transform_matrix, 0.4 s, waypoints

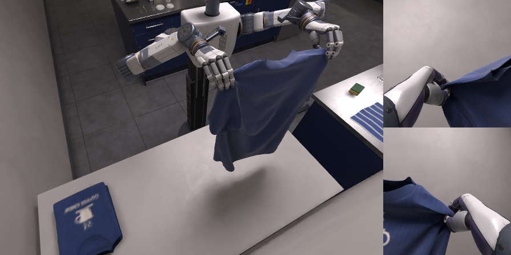R 649 -232 750, 75 16 -64, 66 -7 75, 0, tips 16 51 119, 20 60 125, 3 57 125, -12 52 122, -27 55 109. L 650 139 750, 75 -16 -65, -66 -7 -75, 0, tips 14 -49 120, 19 -59 126, 4 -59 125, -12 -52 122, -27 -54 109. Base. Camera 1052 -510 1183, -55 21 -81, 37 93 0
right matrix: -0.077 0.658 0.749 0.649 0.984 -0.072 0.165 -0.232 0.162 0.749 -0.642 0.750; gripper: 0.000; thumb: 0.016 0.051 0.119; index: 0.020 0.060 0.125; middle: 0.003 0.057 0.125; ring: -0.012 0.052 0.122; little: -0.027 0.055 0.109
left matrix: -0.071 -0.663 0.746 0.650 -0.985 -0.070 -0.156 0.139 0.156 -0.746 -0.648 0.750; gripper: 0.000; thumb: 0.014 -0.049 0.120; index: 0.019 -0.059 0.126; middle: 0.004 -0.059 0.125; ring: -0.012 -0.052 0.122; little: -0.027 -0.054 0.109
base: 0.000 0.000 0.000

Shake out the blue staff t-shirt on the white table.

right matrix: -0.077 0.658 0.749 0.648 0.984 -0.071 0.164 -0.231 0.161 0.750 -0.642 0.751; thumb: 0.019 0.072 0.106; index: 0.020 0.039 0.116; middle: 0.004 0.048 0.121
left matrix: -0.072 -0.661 0.747 0.649 -0.985 -0.070 -0.157 0.141 0.157 -0.747 -0.646 0.751; thumb: 0.019 -0.071 0.107; index: 0.019 -0.037 0.116; middle: 0.005 -0.050 0.121; ring: -0.012 -0.053 0.122; little: -0.027 -0.055 0.109
base: 0.000 0.001 -0.203
